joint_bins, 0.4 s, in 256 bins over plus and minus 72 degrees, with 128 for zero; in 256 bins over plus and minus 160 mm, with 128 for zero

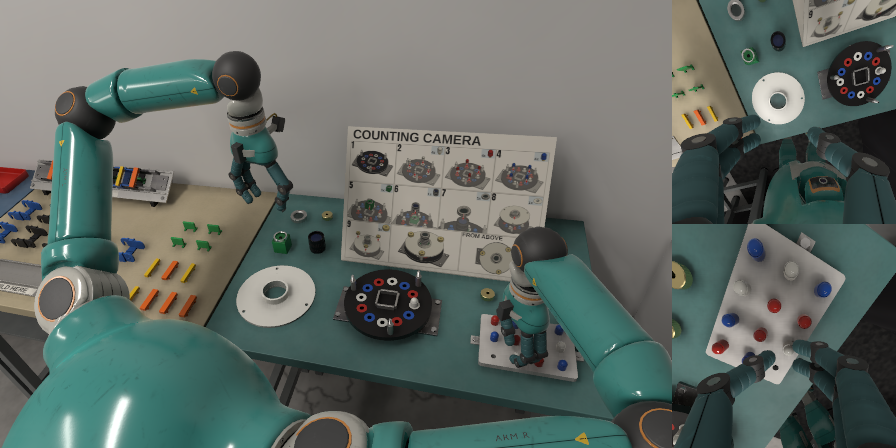R joints 111 90 -79 108 -80 85 -7, 493 -323 46, 1 0 -100, -64 -77 0, 18, tips 0 -18 145, 12 18 147, -12 17 146. L joints 153 71 -86 107 -53 99 -20, 416 141 261, 0 0 -100, 0 -100 0, 52, tips 0 35 146, 12 -34 147, -12 -34 147. Torso joints 360. Base. Camera -59 -406 789, 59 48 -65, 57 -82 -9

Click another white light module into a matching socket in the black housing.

126 128 127 128 126 125 127 37 128 128 128 128 128 128 128 128 128 128 128 128 128 128 128 128 105 128 128 128 128 128 128 128 128 128 128 128 128 128
